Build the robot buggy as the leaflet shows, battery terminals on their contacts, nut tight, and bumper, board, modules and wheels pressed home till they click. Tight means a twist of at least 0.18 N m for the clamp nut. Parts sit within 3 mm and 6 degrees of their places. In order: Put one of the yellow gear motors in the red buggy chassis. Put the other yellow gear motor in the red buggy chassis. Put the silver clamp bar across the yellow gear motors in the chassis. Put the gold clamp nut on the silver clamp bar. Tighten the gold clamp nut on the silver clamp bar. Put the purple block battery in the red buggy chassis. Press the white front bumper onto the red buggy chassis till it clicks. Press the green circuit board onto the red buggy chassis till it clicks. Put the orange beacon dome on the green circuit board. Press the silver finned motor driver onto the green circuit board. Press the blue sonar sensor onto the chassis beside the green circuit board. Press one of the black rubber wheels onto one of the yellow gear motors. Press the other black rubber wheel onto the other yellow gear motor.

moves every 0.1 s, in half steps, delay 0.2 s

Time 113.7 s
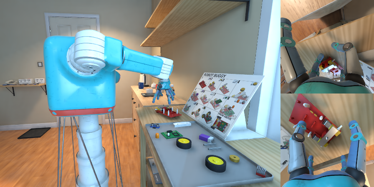C510 R538553484500600501461500592126t500428624i572500623m500572623r427500623e523499413 L546549522500600500585500553033t500523623i595500609m500477623r400500605e480492552

R511492459500496500500t500511500i488500500m500488500
R516490444500494500500t500508499i489500499m500489499r510500499
R521490430500492500500t500506500i489500500m500489500r511500500
R521488421499490502500t500505500i488500500m500489500r511500500
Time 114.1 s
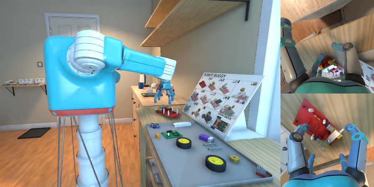C510 R539552478500600501459500591108t500439624i561500623m500561623r439500624e529500404 L546549522500600500585500553033t500523623i595500609m500477623r400500605e480492552

R523486418499490502500t500505500i487500500m500488500r512500500
R524488414497490501500t500506500i488500500m500488500r511500500
R524490414497490501500t500507500i488500500m500488500r511500500
R524490414500490500500t500508500i488500500m500488500r512500500
